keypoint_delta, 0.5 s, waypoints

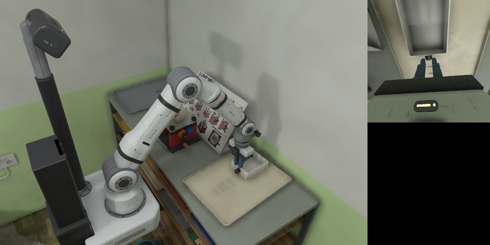R 251 943 945, 0 100 0, 58 0 -82, 17. Base. Camera 1018, 0 60 80, 100 0 0

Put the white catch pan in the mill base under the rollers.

R499524500490501516512501484
